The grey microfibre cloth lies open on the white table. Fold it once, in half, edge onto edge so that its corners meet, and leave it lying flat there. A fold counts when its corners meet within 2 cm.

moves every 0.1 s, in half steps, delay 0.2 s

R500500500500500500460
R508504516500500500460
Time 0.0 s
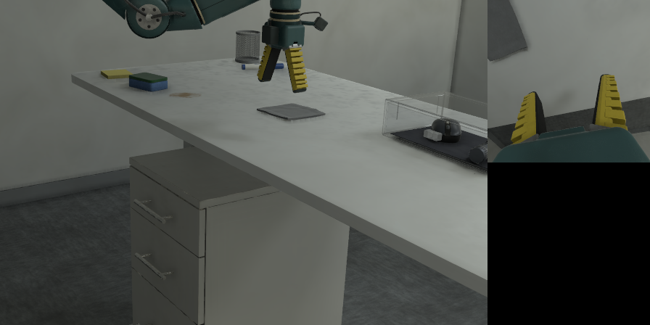C519 R523584624500600500557500418092e452549629

R520508544501500502460
R532512569503500501460
R539516583503500501464
R541524589503500501500
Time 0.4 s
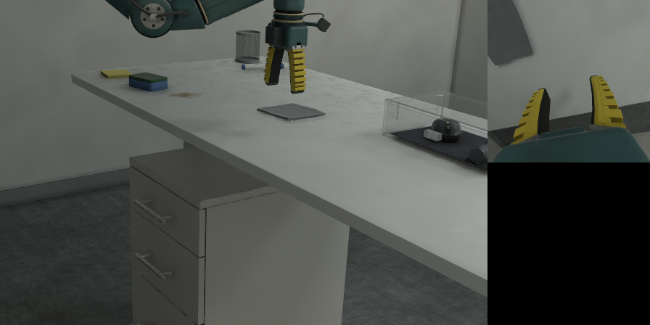C519 R527586632499600501556501417057e455548631

R542528591504500500500
R540536587504500500500
R541546583504500500500
R534548568503500501500
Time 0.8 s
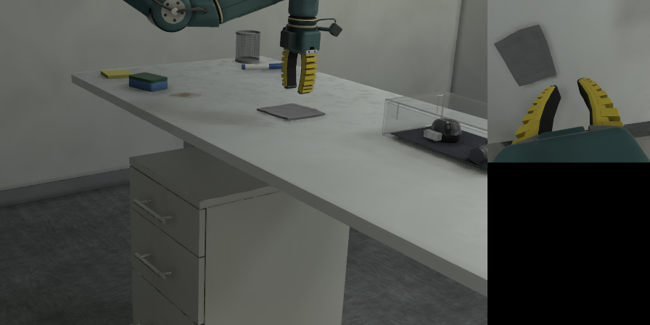C519 R536592651498600502557503418035e464546638

R524542546503502501500
R512528525
hold
R500504500
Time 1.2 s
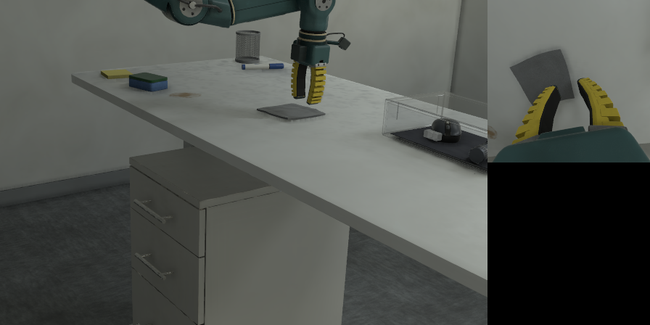C519 R541600662496600504556505417035e470544643

hold
hold
hold
R500504500
R498518505500498500500
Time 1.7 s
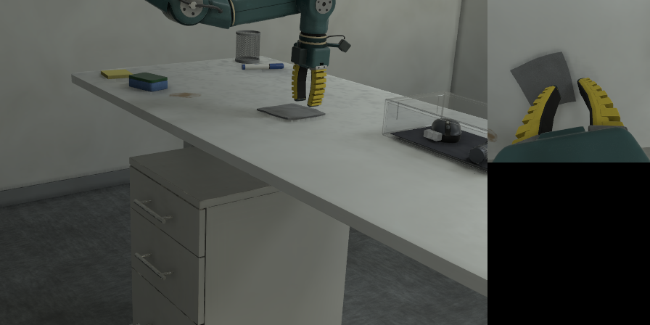C519 R541601662497600504556505417035e470544643

R495532509
R496536506
R497530503
R499520503
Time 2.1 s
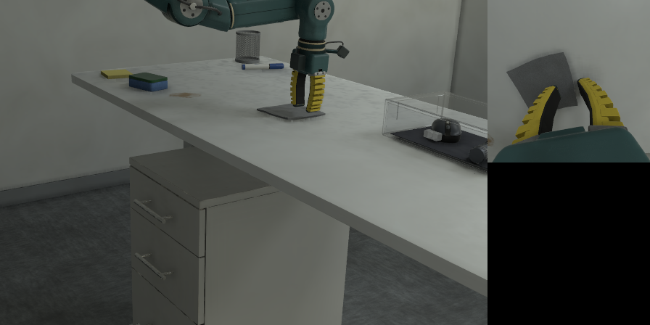C519 R540607663497600504556505418035e470545643

R499512503
R500508500
R500508500
hold
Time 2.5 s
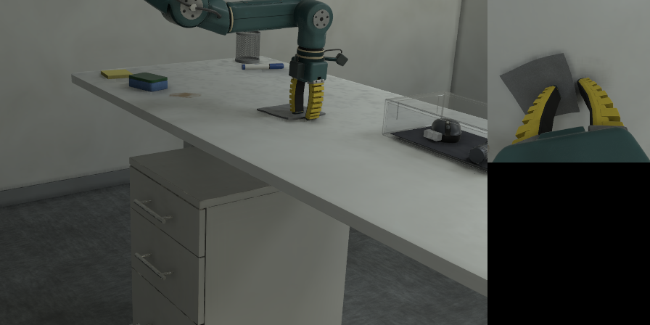C519 R540610664497600504557505418035e470545644

hold
R500506500500500500464
hold
hold
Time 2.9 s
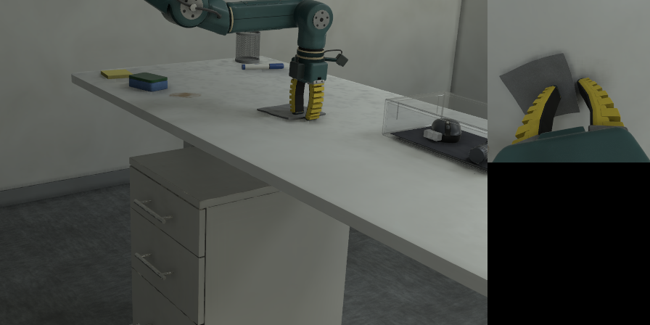C519 R540610664497600504556505418035e470545644

R497506499
hold
R497506499
R497508499
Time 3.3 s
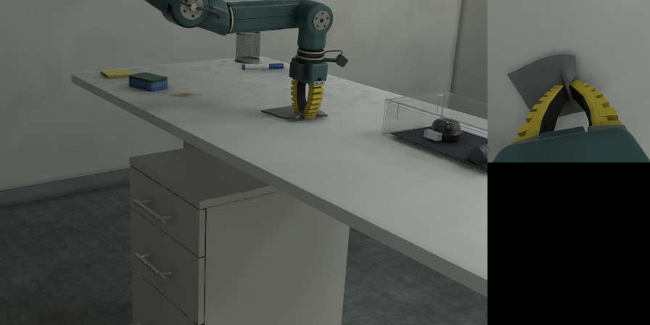C519 R541610664497600504556505418003e470545644

hold
hold
hold
hold
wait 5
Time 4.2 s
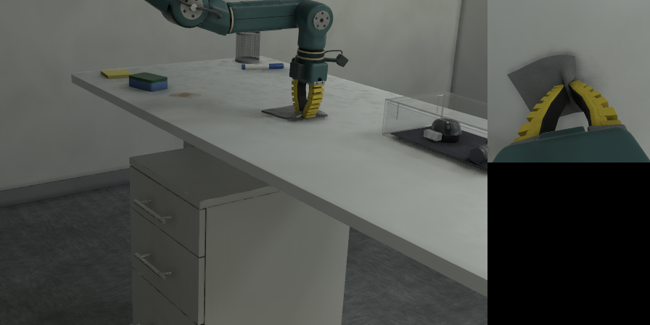C519 R541610664497600504557505418001e470545644

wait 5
R494494501490500493500
R490480507481500487500
R487472515475500483500
R488468521472500482500
R483472525472500482500
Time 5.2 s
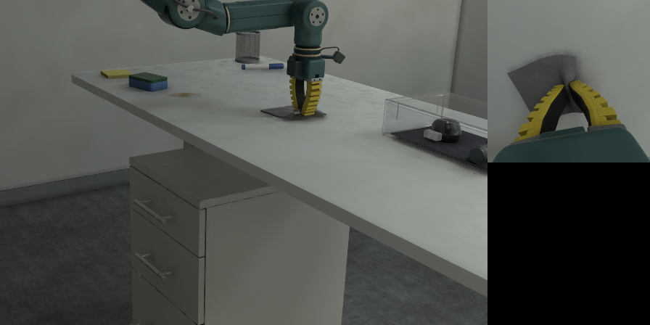C519 R539607665503600496557494418001e465547645

R481480526475500483500
R490490516483500488500
hold
hold
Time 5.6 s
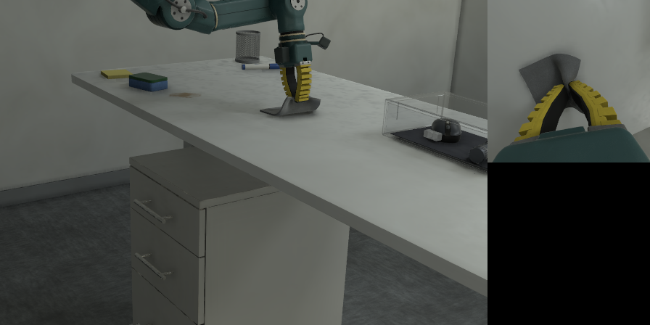C519 R536602670516596477555472421001e461547649

R500500500
hold
R497500503499500498500
R491502513490498493500
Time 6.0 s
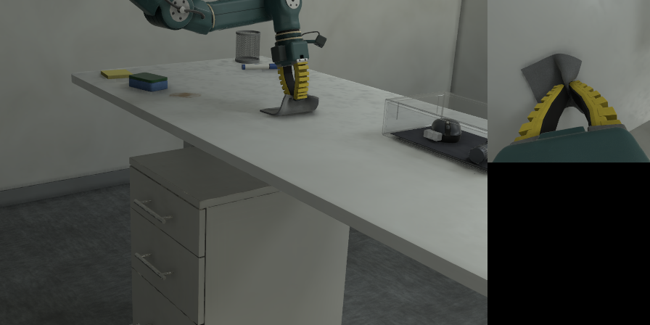C519 R536602670517596476554470421001e460547649

R483504525481498487500
R478508532475502483500
R479512532475506483500
R484514527477506484500
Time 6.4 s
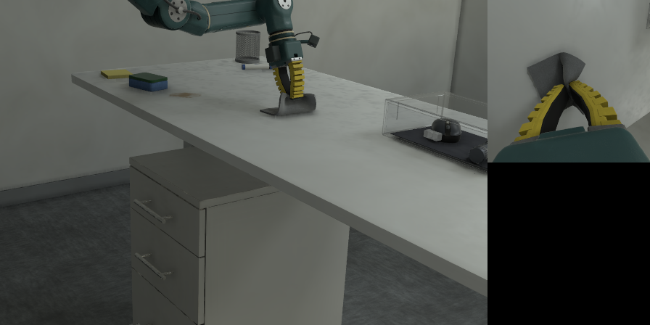C519 R533603675525590465551457426001e458548652

R488514521481504487500
R492510510
R499504503497500497500
hold
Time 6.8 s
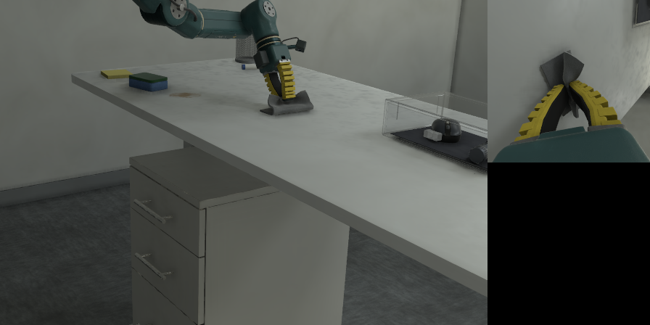C519 R530605679531582452544443431001e457547658

hold
hold
R498496501500500500528
R496492502501500502500
R494484507506500504500
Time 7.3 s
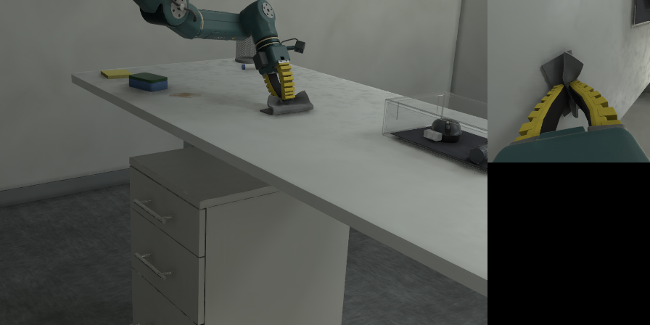C519 R530605679531582452544442431001e457547658

R492474510510500507500
R489456518516500510500
R485442525522500514500
R482432533525500517500
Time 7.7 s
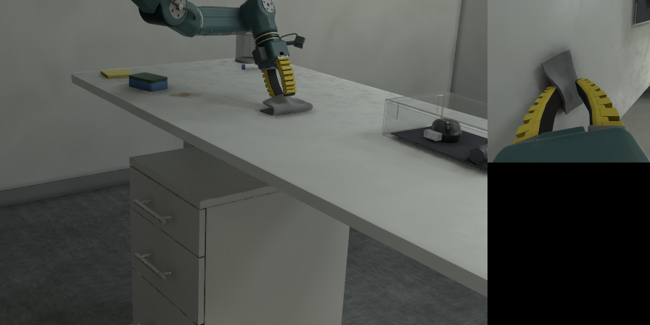C519 R528601681529585456546448429029e457547657

R477432537526500519500
R480440533524500518500
R484456523520500515500
R492476512
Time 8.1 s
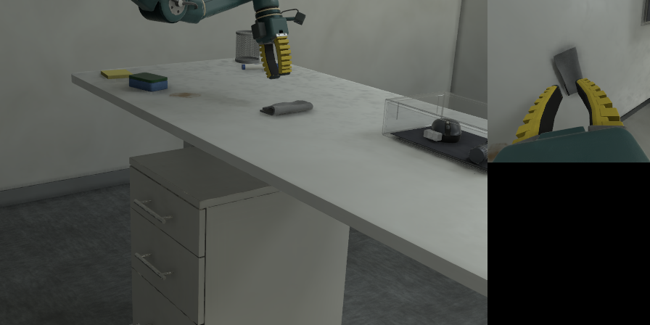C519 R524587688519595473552468421029e457544657

hold
R499500503
hold
hold
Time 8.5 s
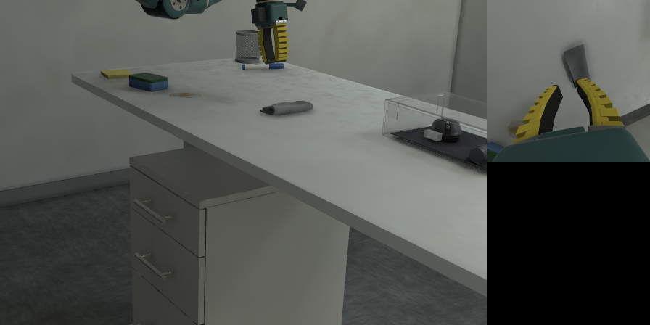C519 R523583690514597480553475419029e458543657

hold
hold
hold
hold
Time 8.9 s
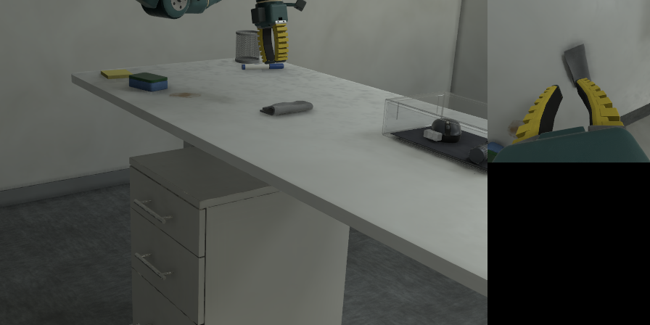C519 R523583690514597480553475419029e458543657

hold
hold
hold
hold
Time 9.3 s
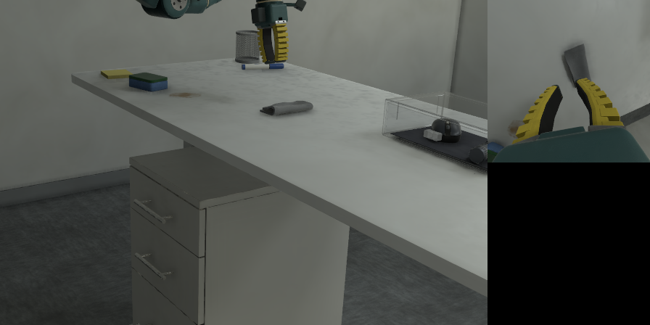C519 R523583690514597480553475419029e458543657

done
